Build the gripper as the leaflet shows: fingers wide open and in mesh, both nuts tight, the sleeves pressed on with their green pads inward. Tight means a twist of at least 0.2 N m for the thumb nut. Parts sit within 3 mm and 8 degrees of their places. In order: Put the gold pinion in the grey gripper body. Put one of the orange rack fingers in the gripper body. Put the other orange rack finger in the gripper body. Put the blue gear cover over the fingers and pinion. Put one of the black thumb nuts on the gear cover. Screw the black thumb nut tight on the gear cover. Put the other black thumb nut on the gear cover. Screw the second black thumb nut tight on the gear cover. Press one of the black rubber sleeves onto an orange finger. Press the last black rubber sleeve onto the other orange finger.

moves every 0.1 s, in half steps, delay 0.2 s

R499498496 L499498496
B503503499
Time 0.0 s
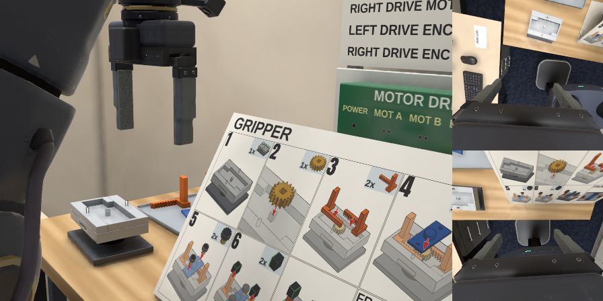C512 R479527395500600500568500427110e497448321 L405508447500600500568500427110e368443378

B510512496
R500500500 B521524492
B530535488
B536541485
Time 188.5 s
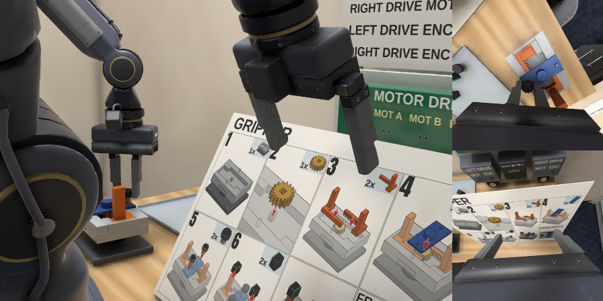C512 R526527373533591526562500421110e463445299 L455570470499600499400499510024e404454463

hold
hold
L497500499500504500500
hold
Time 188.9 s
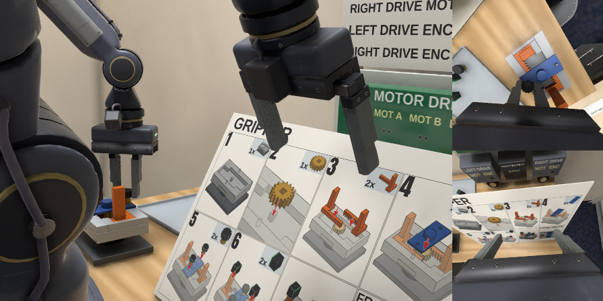C512 R526527373533591526562500421110e463445299 L455570470499600499401499511024e404454463

hold
hold
L499500498500504500500
hold
hold
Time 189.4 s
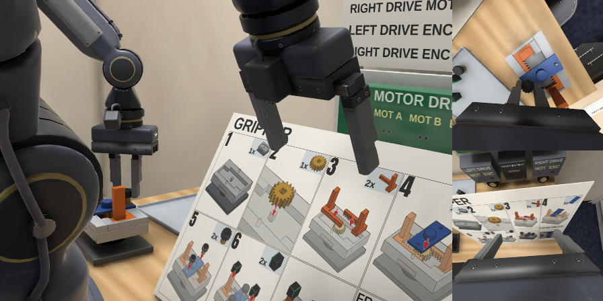C512 R526527373533591526562500421110e463445299 L455570470499600499401499512024e404454463

L497500497
L497500497500504500500
hold
hold
L497500497500504500500
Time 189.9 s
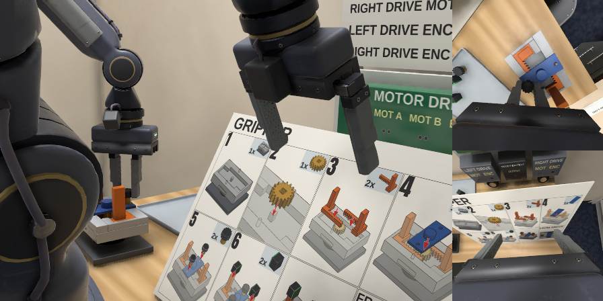C512 R526527373533591526562500421110e463445299 L455570470499600499401499514024e404454463

L499500496500506500500
hold
hold
L499498496500504500500
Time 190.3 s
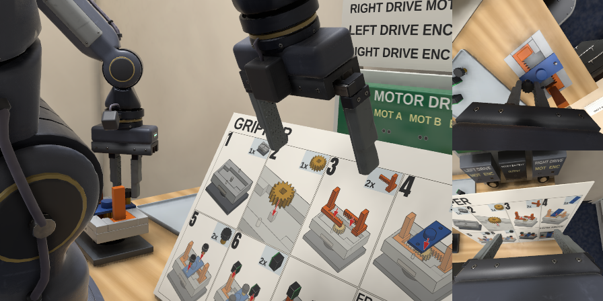C512 R526527373533591526562500421110e463445299 L455570470499600499401499516024e404454463

hold
hold
L499498496500504500500
hold
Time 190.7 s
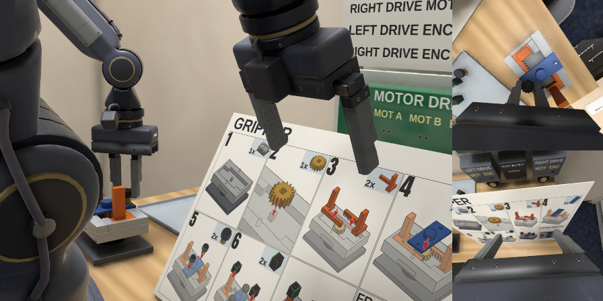C512 R526527374533591526562500421110e463445299 L455570470499600499401499517024e403454463

hold
L497498497
L497498497499504498500
hold
hold
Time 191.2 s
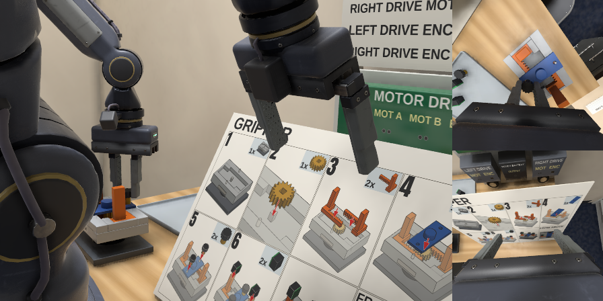C512 R526527373533591526562500421110e463445299 L455570470499600499402499518024e403454463

hold
hold
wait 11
L497500499500506500500
L499500498500512500500
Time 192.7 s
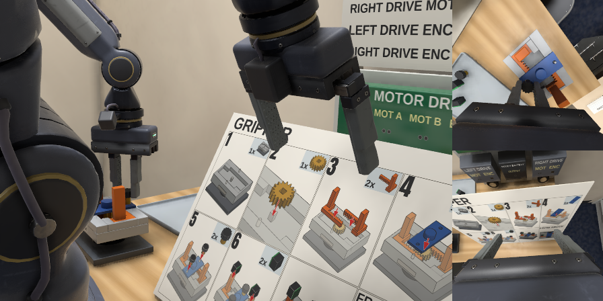C512 R526527373533591526562500421110e463445299 L455570470500600499402500520024e403454463

L499500498500516500500
L499498498500516500500
L499498498500514500500
L499498498500510500500
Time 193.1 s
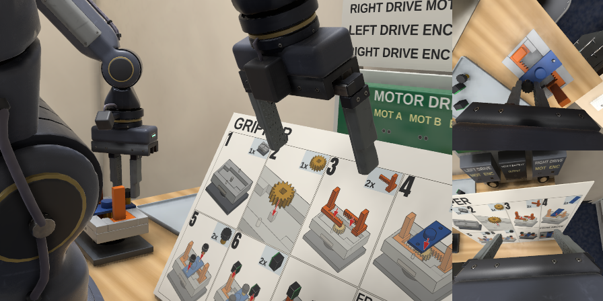C512 R525527373533591526562500421110e463445299 L455570470500600499404500527024e403454464

L499498498500498500500
hold
hold
hold
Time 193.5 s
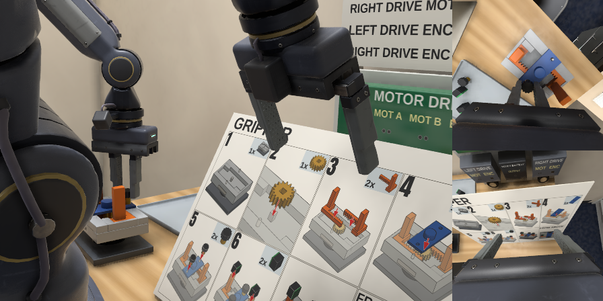C512 R526527373533591526562500421110e463445299 L455570469500600499405500530024e403454464

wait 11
L499498498500504500500
L499498498500508500500
L497500499500512500500
L497500499500512500500
